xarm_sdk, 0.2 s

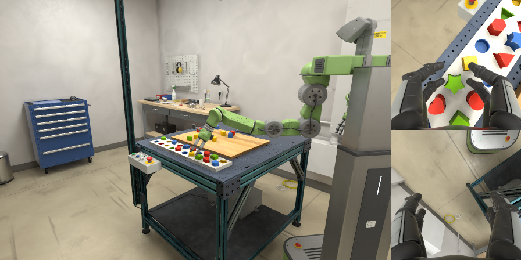R 451 -364 89, 0 0 -100, 0 100 0, 126, tips 18 -74 147, 18 74 147, -18 74 147, -18 -74 147. L 269 769 74, 15 48 -86, 95 -30 0, 45, tips 18 31 147, 18 -31 147, -18 -31 146, -18 30 147. Base. Camera -969 904 523, 96 -11 -25, -11 -99 -1
right.set_servo_cartesian([450.8, -363.6, 89.5, -179.9, -0.1, 180.0])
right.set_gripper_position(850)
right.move_thumb(18.4, -73.8, 146.7)
right.move_index(18.4, 73.7, 146.7)
right.move_middle(-18.4, 73.7, 146.7)
right.move_ring(-18.4, -73.7, 146.7)
left.set_servo_cartesian([269.5, 768.7, 73.8, -179.9, -30.2, 72.3])
left.set_gripper_position(305)
left.move_thumb(18.3, 30.6, 146.8)
left.move_index(18.4, -30.6, 146.6)
left.move_middle(-18.4, -30.8, 146.3)
left.move_ring(-18.4, 30.4, 146.9)
base.move(0.0, 0.0, 0.0)

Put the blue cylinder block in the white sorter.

right.set_servo_cartesian([450.8, -363.6, 89.5, -180.0, 0.0, 180.0])
left.set_servo_cartesian([290.8, 763.0, 94.7, -179.9, -30.2, 70.3])
left.set_gripper_position(345)
left.move_thumb(18.3, 33.6, 146.8)
left.move_index(18.4, -33.6, 146.6)
left.move_middle(-18.4, -33.8, 146.3)
left.move_ring(-18.4, 34.4, 147.0)
base.move(0.1, -0.1, 0.0)
